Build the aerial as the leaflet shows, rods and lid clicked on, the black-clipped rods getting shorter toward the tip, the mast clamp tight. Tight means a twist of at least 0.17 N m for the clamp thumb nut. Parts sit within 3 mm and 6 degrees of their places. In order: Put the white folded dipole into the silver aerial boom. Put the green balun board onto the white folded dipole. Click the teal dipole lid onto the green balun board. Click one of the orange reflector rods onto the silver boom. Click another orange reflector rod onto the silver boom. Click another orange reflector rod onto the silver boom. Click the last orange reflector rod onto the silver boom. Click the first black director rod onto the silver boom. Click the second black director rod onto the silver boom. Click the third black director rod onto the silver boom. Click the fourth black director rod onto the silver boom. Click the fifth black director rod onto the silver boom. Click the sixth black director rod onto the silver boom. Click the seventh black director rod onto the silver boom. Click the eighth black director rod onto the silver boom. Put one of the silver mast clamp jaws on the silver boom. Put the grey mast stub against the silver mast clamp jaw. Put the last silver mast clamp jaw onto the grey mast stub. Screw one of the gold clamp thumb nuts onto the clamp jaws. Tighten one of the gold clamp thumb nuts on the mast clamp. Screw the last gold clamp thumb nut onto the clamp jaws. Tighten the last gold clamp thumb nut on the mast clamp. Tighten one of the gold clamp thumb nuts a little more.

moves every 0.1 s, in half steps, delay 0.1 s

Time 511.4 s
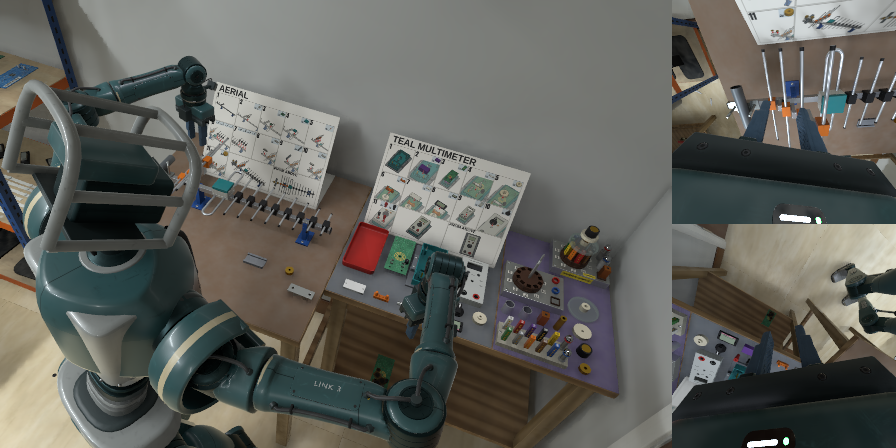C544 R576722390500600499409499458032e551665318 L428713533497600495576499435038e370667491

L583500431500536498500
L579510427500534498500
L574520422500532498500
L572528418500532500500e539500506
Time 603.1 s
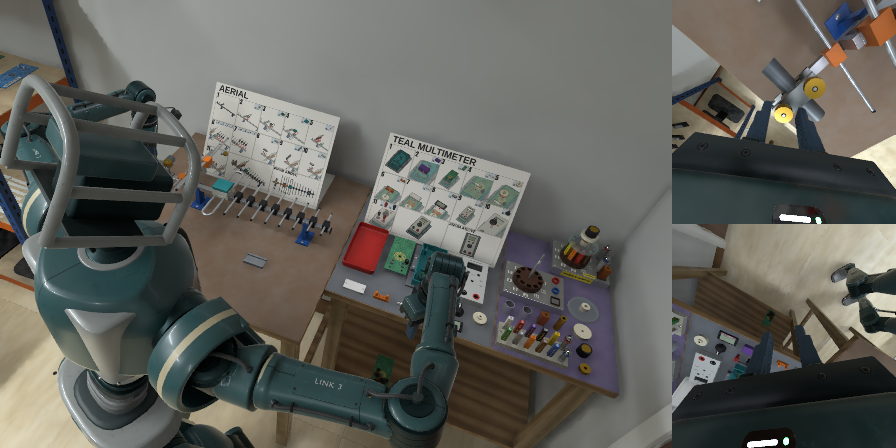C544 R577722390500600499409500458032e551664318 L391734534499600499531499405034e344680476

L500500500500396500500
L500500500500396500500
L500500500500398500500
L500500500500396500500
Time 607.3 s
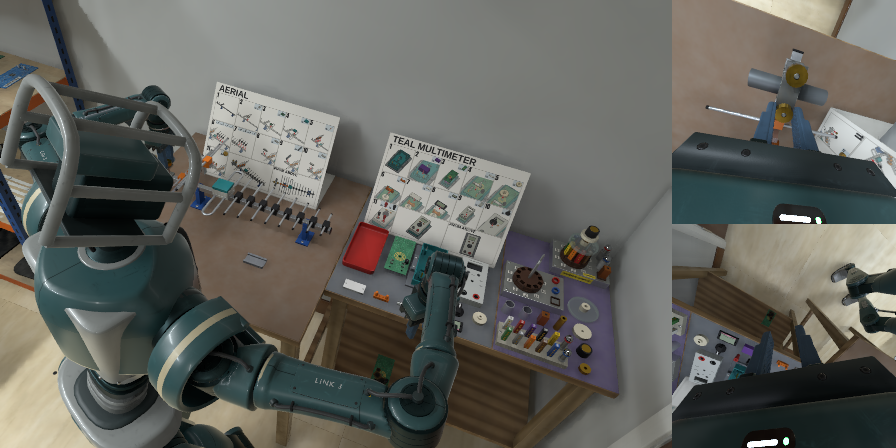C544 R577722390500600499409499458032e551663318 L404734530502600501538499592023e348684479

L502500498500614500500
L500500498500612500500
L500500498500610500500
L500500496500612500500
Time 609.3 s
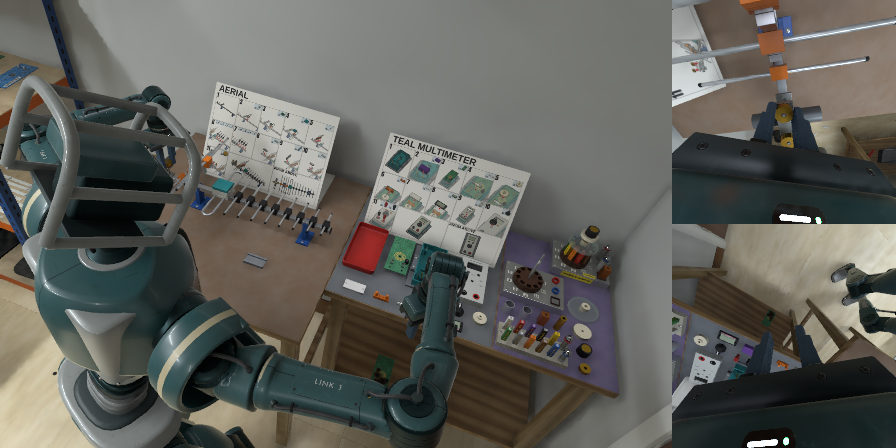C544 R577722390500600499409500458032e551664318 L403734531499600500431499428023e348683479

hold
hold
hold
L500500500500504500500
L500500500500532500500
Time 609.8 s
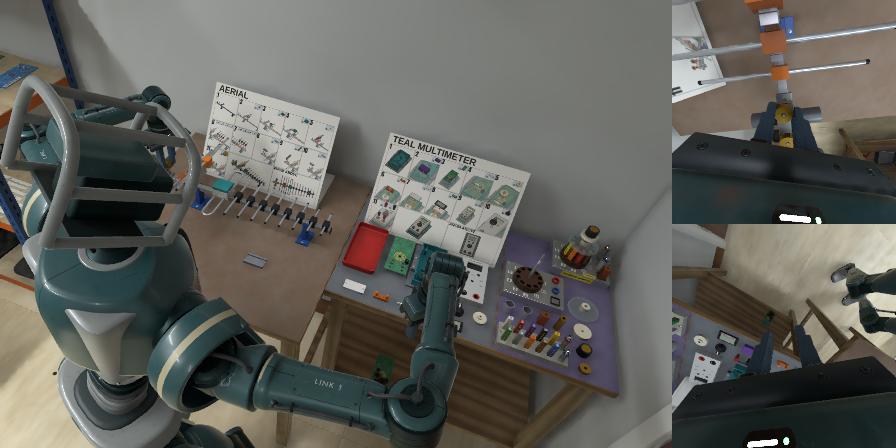C544 R577722390500600499409500458032e551664318 L403734531499600500436499423022e348683479

L500500500500564500500
L500500500500578500500
L500500500500576500500
L500500502500562500500
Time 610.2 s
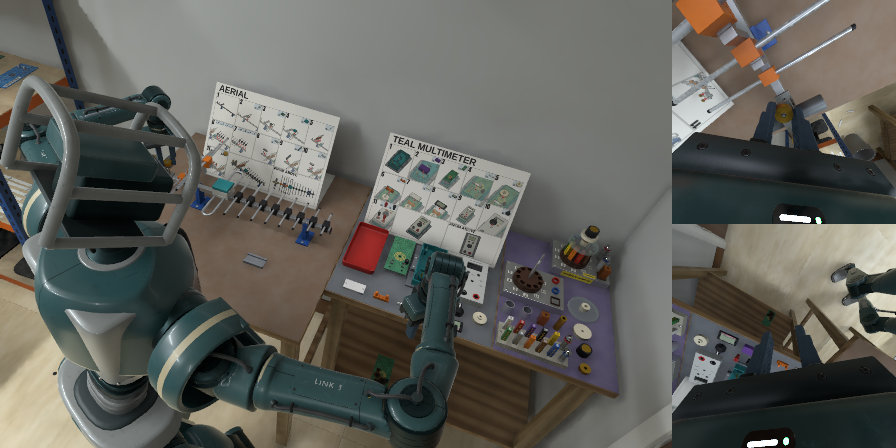C544 R577722390500600499409500458032e551664318 L403734531499600500409499459023e348683479

L500500502500548500500
L502500500502540500500
L502500500502538500500
L500500500500538500500
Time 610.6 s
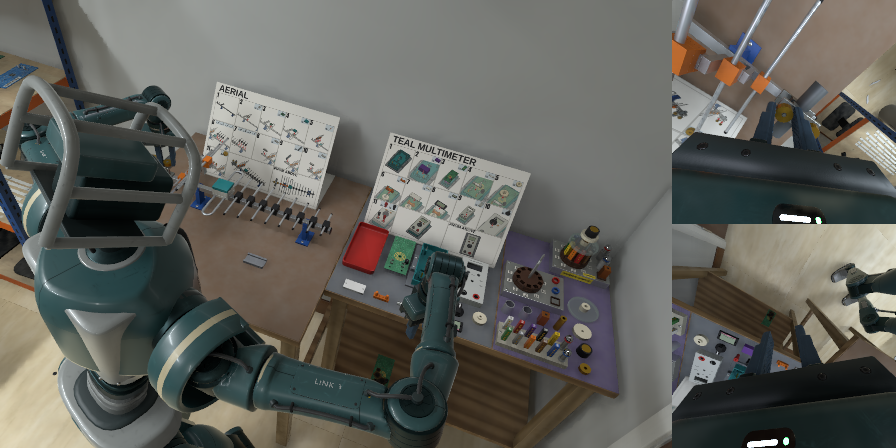C544 R576722390500600499409500458032e551664318 L403734531499600501400499493023e348683479

L500500500500538498500
L500500500500538498500
L500500500500538500500
L500500500500538500500
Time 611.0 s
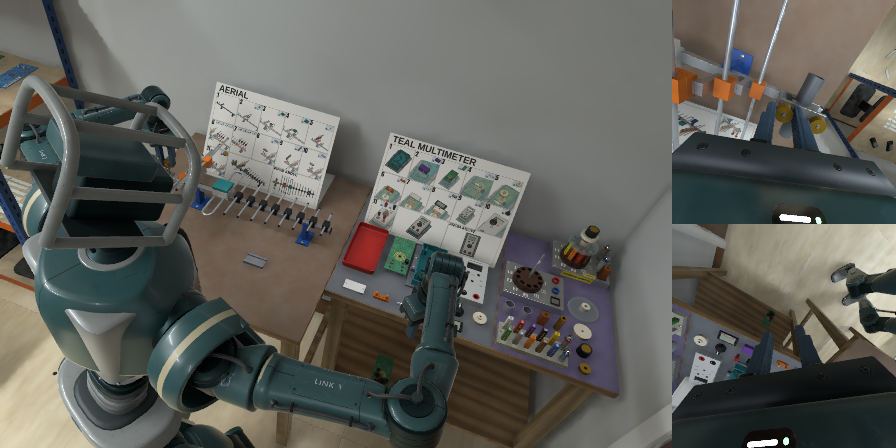C544 R577722390500600499409500458032e551664318 L403734531500600501402500521023e348683479

L502500500500538500514
L502500500500536500511
L500500500500534500500
L498500500500528500500
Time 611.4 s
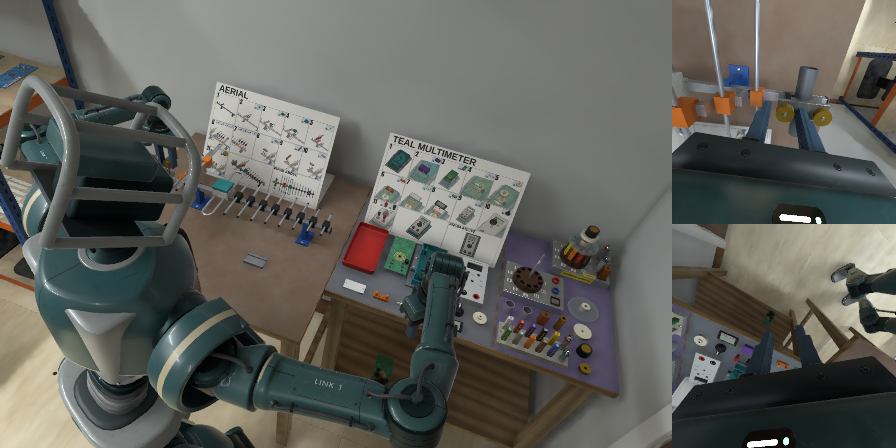C544 R577722390500600499409500458032e551664318 L404734531500600501411500546034e348684479

L498500500500520500500
L500500500500510500500
hold
hold
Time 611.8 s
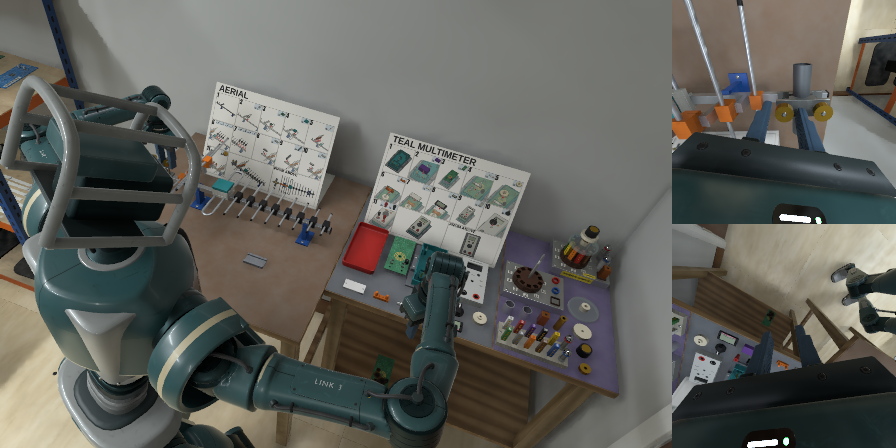C544 R577722390500600499409500458032e551664318 L404734531500600501418500557034e348683479

L500486498
L502472496
L506464485
L515460468500500500510
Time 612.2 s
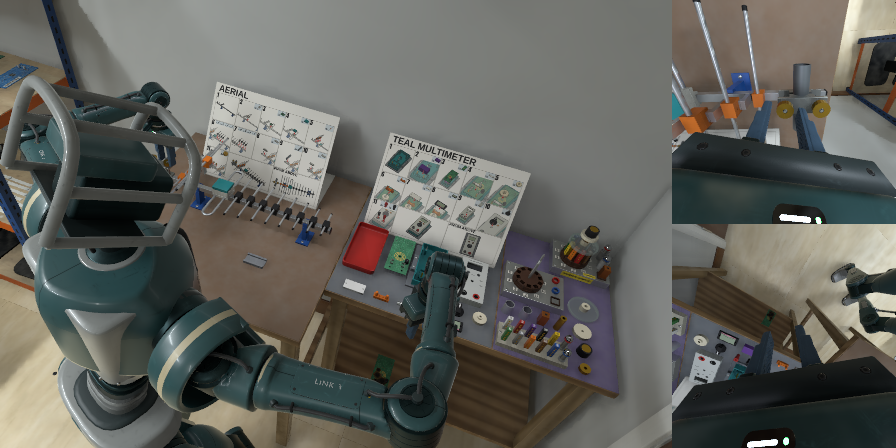C544 R577722390500600499409500458032e551664318 L404730530500600501418500557034e348683479

L526452445
L539446428500500500515
L544448419
L543452415498500500507
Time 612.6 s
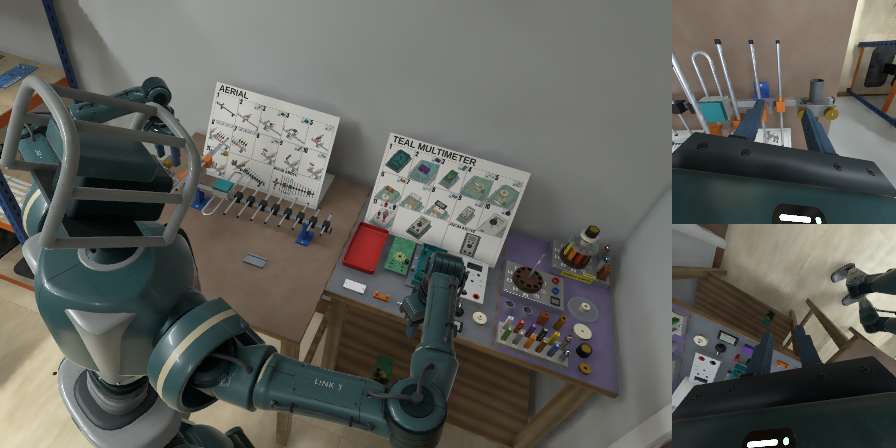C544 R577722390500600499409500458032e551664318 L411719517500600502418499557052e346681479

L543456415
L545458415
L549460414e537510524
L551462412e549498529
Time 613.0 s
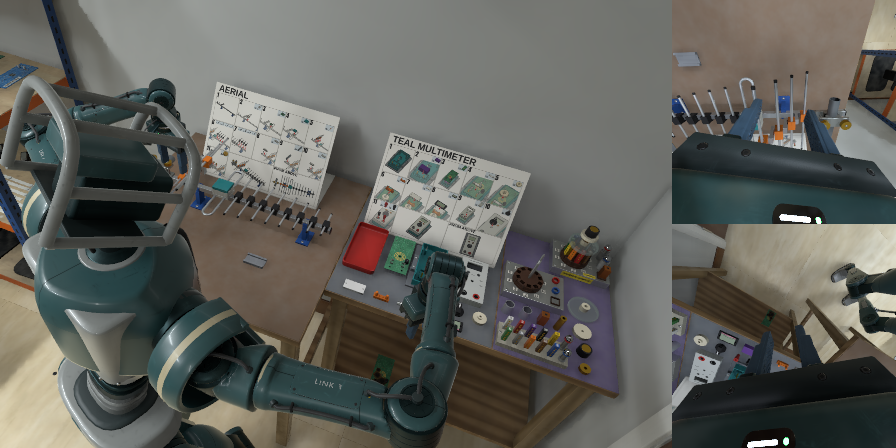C544 R576722390500600499409500458032e551664318 L420710499500600502418499557059e350682481

L551466414e553490531
L550470416e557482530
L551470414e566472531
L554470416e570462531
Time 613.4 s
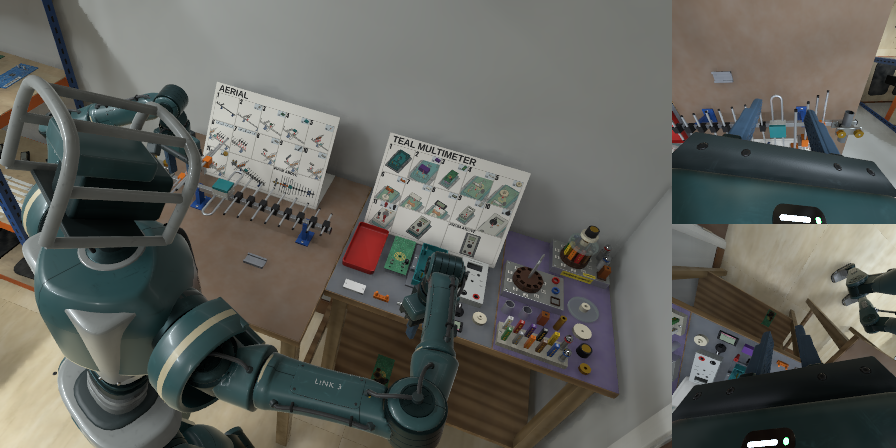C544 R577722390500600499409500458032e551664318 L431703480500600502418499557059e361680487

Re500500500 L552470418e573450525
L547474427e568446517
L536482444498500500500e549448509
L524490463e532460503
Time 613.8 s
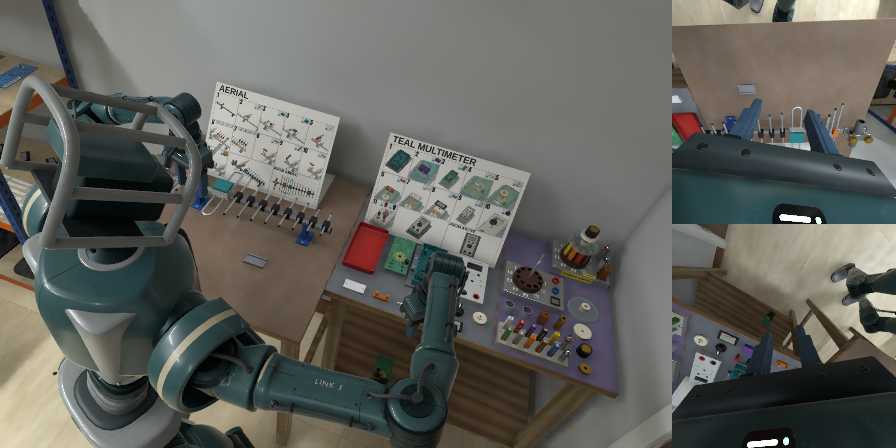C544 R577722390500600499409500458032e551664318 L441697464500600502418499557059e376670493

L512496483
hold
L500500500500500500500
hold
hold
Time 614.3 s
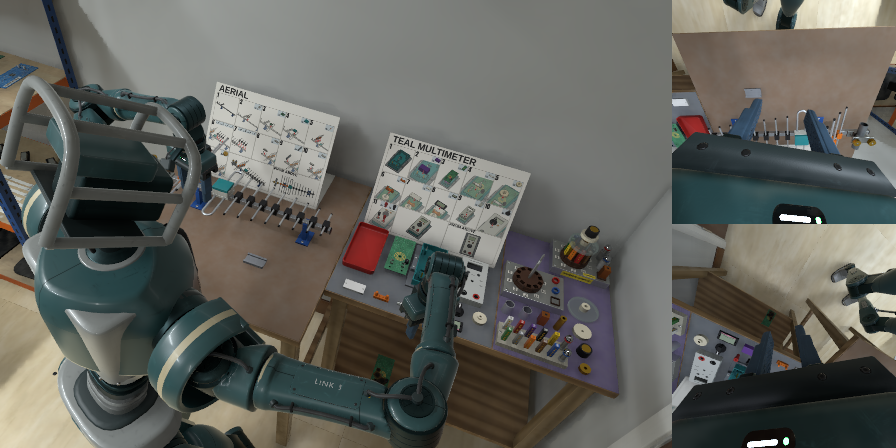C544 R576722390500600499409500458032e551664318 L443696461500600501418499557059e380665493

hold
hold
hold
hold
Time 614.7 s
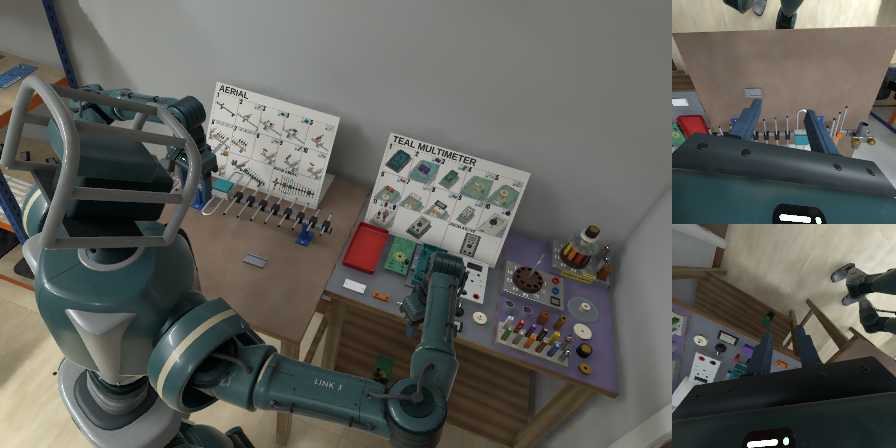C544 R577722390500600499409500458032e551664318 L443696460500600502418499557059e380665493

hold
hold
hold
hold
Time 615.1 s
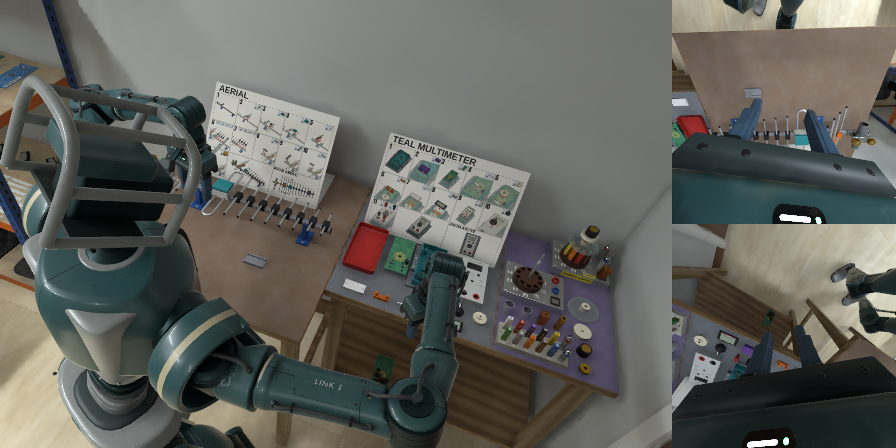C544 R577722390500600499409500458032e551664318 L443696460500600502418499557059e380665493

done
